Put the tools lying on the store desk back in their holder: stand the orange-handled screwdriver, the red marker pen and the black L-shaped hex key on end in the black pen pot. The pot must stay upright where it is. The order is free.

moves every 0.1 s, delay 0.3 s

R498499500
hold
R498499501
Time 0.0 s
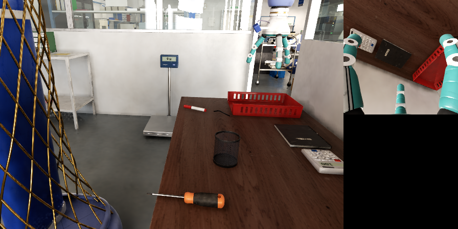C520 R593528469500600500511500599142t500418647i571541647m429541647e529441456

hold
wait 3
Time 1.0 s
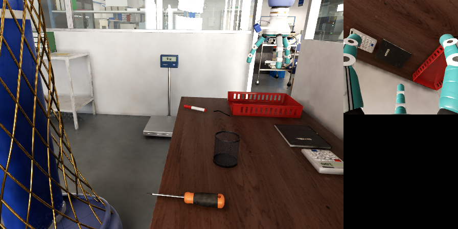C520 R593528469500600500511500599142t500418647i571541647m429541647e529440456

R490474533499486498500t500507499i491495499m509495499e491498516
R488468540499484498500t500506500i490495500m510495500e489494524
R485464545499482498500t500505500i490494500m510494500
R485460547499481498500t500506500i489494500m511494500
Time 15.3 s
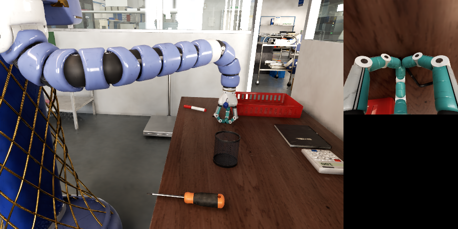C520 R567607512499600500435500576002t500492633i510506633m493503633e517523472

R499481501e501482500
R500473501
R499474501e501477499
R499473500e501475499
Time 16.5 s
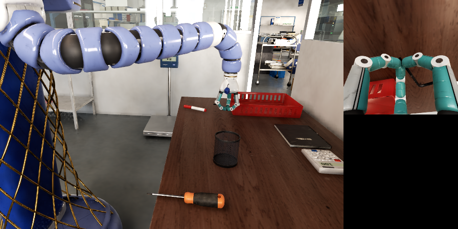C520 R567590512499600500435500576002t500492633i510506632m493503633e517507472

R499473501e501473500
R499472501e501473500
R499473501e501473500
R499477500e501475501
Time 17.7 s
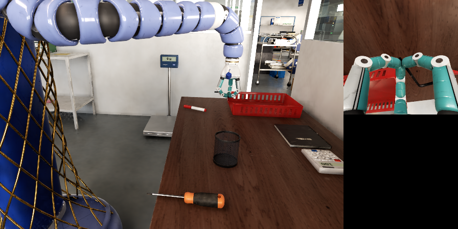C520 R567574512499600500435500576002t500492633i510506632m493503633e517491472

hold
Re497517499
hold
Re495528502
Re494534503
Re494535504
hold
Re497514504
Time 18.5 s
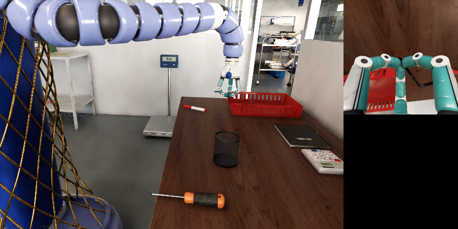C520 R567574513500600500434500575002t500492633i510506632m493503633e516496472

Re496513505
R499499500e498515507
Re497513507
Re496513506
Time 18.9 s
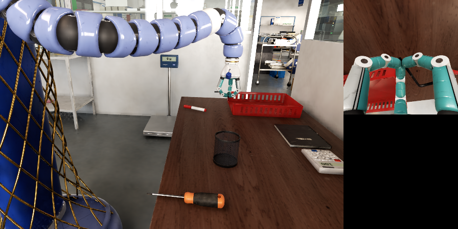C520 R567574512500600500435500576002t500492633i510506632m493503633e515501473

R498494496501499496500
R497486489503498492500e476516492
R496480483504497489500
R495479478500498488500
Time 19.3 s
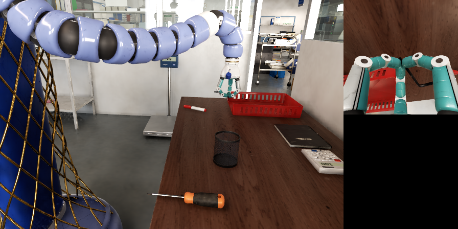C520 R567574512500600500435500576002t500492633i510506632m493503633e513506475

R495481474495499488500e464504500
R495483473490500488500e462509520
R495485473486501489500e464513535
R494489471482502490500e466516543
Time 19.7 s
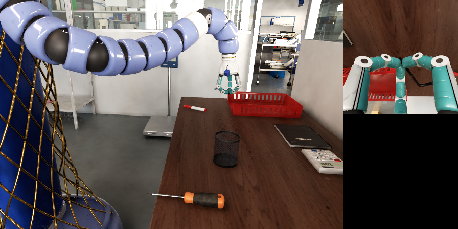C520 R566568506513599502433507574002t500492633i510506632m493503633e503511472

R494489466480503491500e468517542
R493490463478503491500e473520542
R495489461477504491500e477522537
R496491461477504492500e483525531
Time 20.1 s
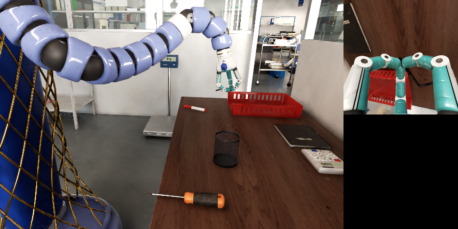C520 R565563495526595486436528572002t500492633i510506632m493503633e489514482

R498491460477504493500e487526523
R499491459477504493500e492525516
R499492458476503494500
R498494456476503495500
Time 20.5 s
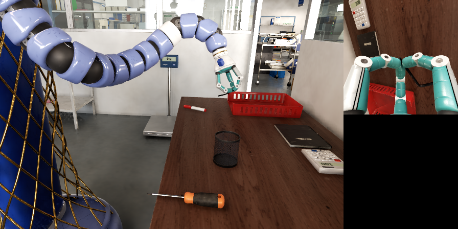C520 R564559479534586461443551564002t500492633i510505632m493503633e481522494

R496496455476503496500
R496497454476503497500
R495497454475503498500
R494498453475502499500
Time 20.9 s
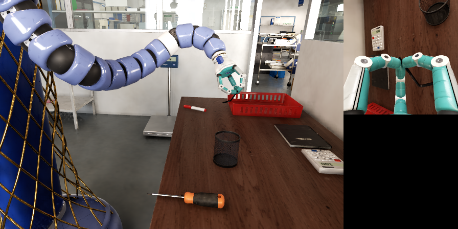C520 R564557463537569438449571549002t500492633i510505632m493503633e477531498

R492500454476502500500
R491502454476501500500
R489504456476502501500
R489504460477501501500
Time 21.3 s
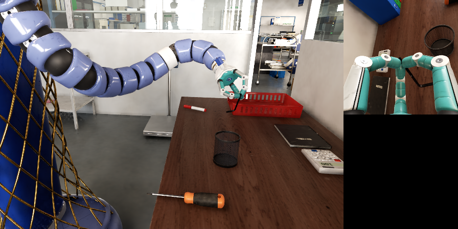C520 R562555445536548420451583528002t500492633i510505632m493503633e476543497

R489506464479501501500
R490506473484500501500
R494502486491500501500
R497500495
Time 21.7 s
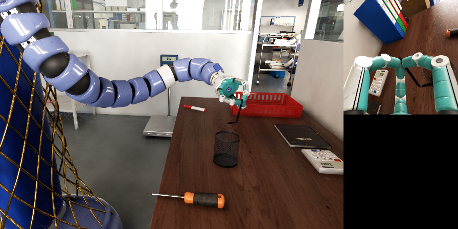C520 R558556429533524409450587505002t500492633i510505632m493503633e473559491

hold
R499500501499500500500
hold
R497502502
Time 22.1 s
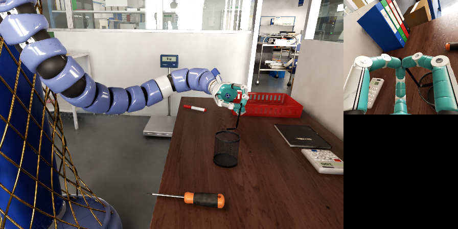C520 R556557423533514407449586495002t500492633i510505632m493503633e470568487

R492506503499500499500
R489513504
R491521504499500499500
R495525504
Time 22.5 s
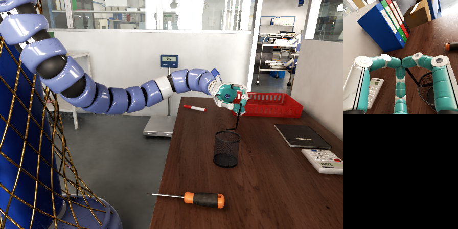C520 R556558423533514407449586495002t500492633i510505632m493503633e470568487

R498525504
R499522503
R499517502
R499512502
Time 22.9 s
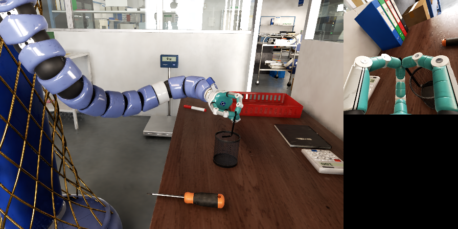C520 R553567425533512406450586494002t500492633i510505632m493503633e466574486

hold
R499502501
hold
hold
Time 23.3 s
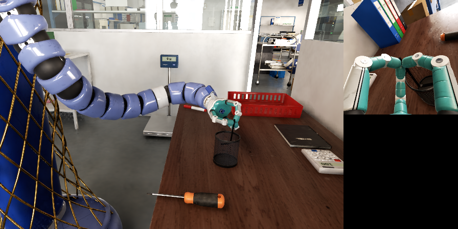C520 R553572425533512406450586494002t500492633i510505632m493503633e465576486

hold
hold
hold
R499498502
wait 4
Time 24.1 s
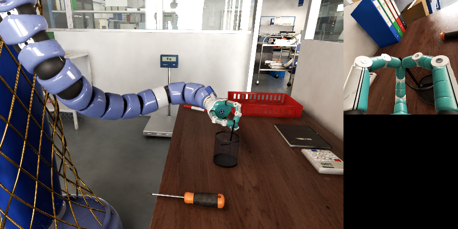C520 R553572426533512406450586494002t500492633i510505632m493503633e465576486

R499498500t500502497i495498496m504498495
R499497500t500495500i502501499m496503499
R499495501t500489501i506504500m490506499
R499493502t500488502i508505501m489507501
R498491503t500492500
R497487506t500497499i503502501m496503501
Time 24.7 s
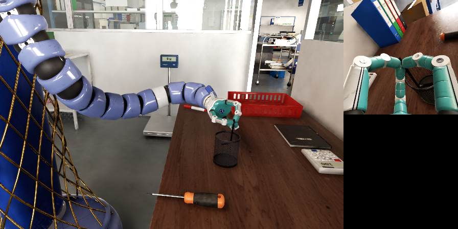C520 R553572426533512406450586494005t500489632i510506631m492504632e465576486

R497486507t500500499m499501500
R498489506
R498494503
hold
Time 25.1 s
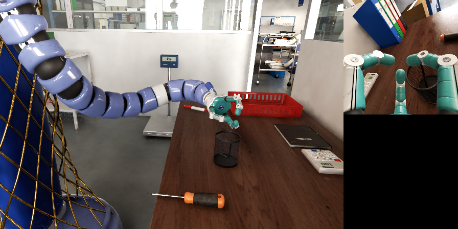C520 R553568427533512406450586494025t500479633i517510632m482510633e465575487

hold
hold
R506492508500501497500t500494500i505503500m495503500
R513485518501500495500t500489501i509505500m491506500
R516483529506497494500i509505500
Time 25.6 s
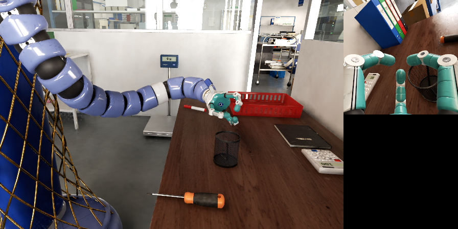C520 R552566428533512406450586494024t500480632i517510633m482510633e465574488

R514488536511493495500
R512492543515490496500t500498500
R510495547517488498500m499500500
R507498552518487500500t500500499
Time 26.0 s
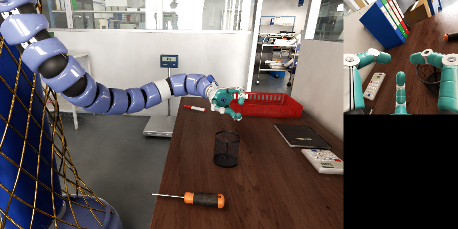C520 R556562433534513407454589495041t500471633i524514633m476514633e469570491

R505500556518487501500
R502503559518487502500
R500505561517487504500
R498507562517487505500
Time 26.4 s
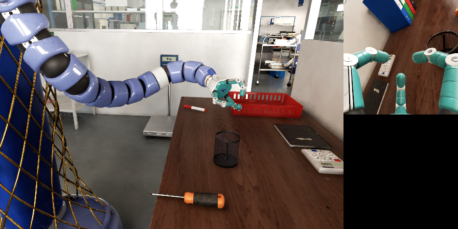C520 R561561450547529417457590508046t500469633i527515633m473515633e465560499

R496508562516487507500
R493509561515487508500
R491510561514487509500e491484513
R489512560514487510500e495485511
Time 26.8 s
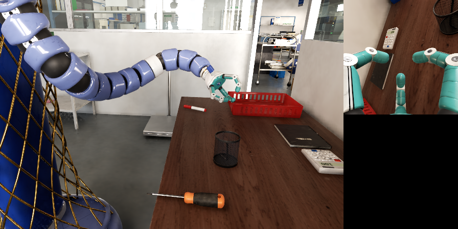C520 R562564473557548433451585519046t500469632i527515633m473515633e460550506

R489512560513487511500e498489510
R487513560513487513500e502485507
R486513559512487514500e505486505
R485514556511487515500e511484503
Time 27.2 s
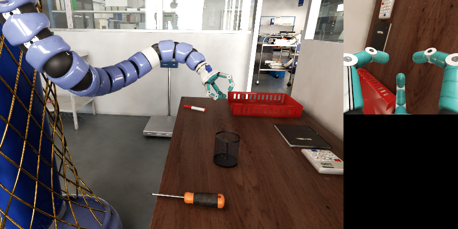C520 R559568496560564453439575525046t500469632i527515633m473515633e457543511

R486514553511487516500e517482498
R486515550510488517500
R486515546509488518500
R488513543508489518500
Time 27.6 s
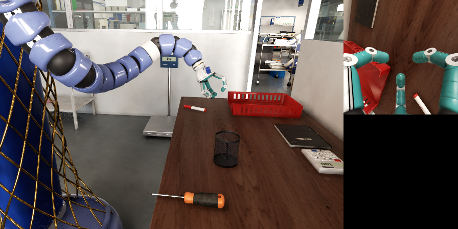C520 R555574518554579473424560524046t500469632i527515633m473515633e458539514

R490512538507489518500
R490513533506490518500
R492512529506491518500
R493512526505492518500
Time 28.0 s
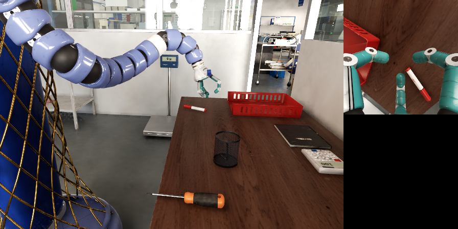C520 R550579536539591489410541517046t500469632i527515633m473515633e467531511

R495509522505493517500
R496508519504494516500
R497505513503495512500
hold
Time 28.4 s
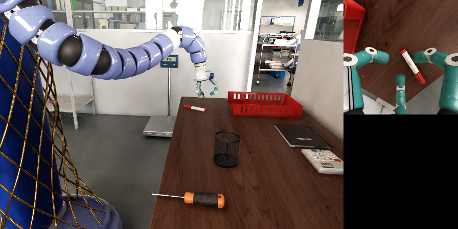C520 R546585549519598498402520508046t500469632i527515633m473515633e484524507

hold
hold
R500499499501501500500
hold
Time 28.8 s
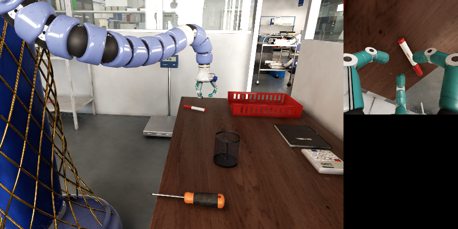C520 R545587554504600502400504502046t500469632i527515633m473515633e496516505

hold
R500508500e504498497
R500521501e505502497
R500530501e506503496
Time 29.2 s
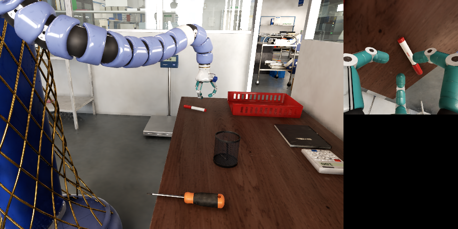C520 R545587554504600503400504503046t500469632i527515633m473515633e496517505

R500532501e504508498
R499529500501500500500e503510498
R499525501
R498521499
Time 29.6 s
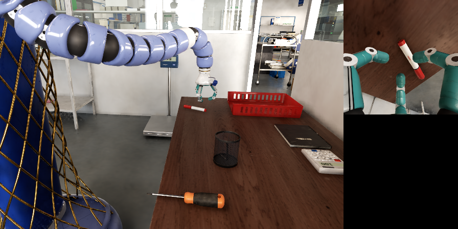C520 R545595554504600502400504503046t500469632i527516633m473515633e498517504

R499515500
R500508500
hold
R499500500
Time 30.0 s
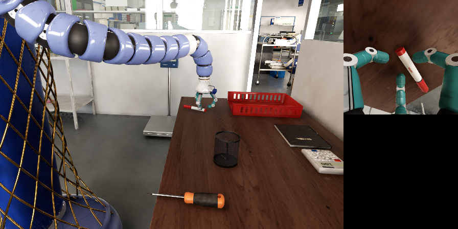C520 R545603554503600503400503503046t500469632i527516633m473515633e499520504

hold
hold
Rt500501500i498499500m502499500
Rt500503500i495497500m504498500
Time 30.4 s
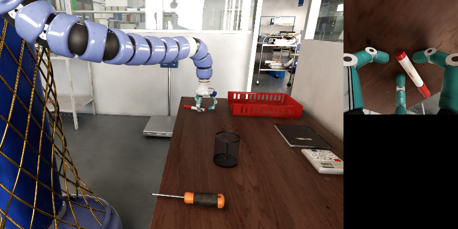C520 R545605554504600504400503503046t500469632i527516633m473515633e499521504

hold
Ri495497500m504498500
Rt500506500i495497500m504497500
Ri495497500m504497500
Ri495497500m504497500
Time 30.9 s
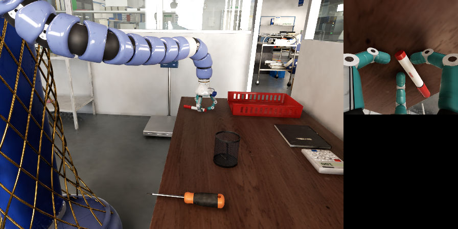C520 R545605554504600504400504503038t500472632i522513633m477513633e499521504

Rt500503500i495497500m504498500
Rt500503500i495497500m505498500
Rt500499500i499500500m505498500
Rt500500499i498499499m501500500
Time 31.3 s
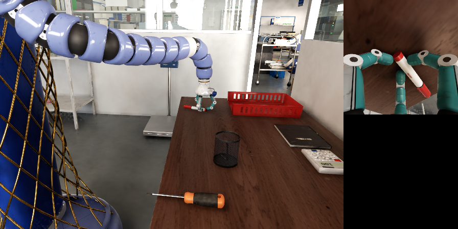C520 R545605554504600504400504503027t500477632i518510633m481511633e499521504

Rt500502498i495497496m503499497
Rt500505498i492496495m505497496
Rt500505497i491495494m507496495
Rt500504498i492496495m507497496
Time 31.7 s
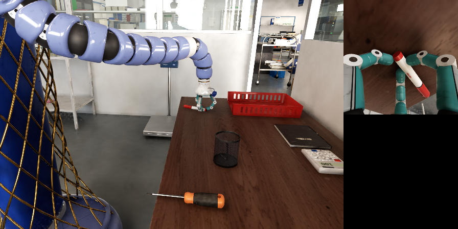C520 R545605554504600504400504503024t500477632i516509633m483509633e499521504

Rt500504498i491495495
hold
Rm507500497
hold
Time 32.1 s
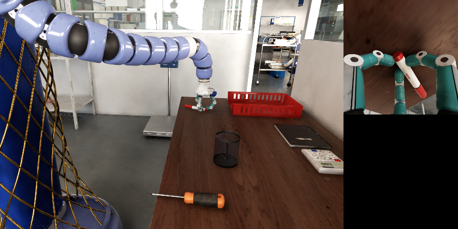C520 R545605554504600504400504503020t500480631i515508632m484506631e499521504

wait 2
R499495500e500497500
R499489500e500490500
R499481500e500482500
R500475500e500476500
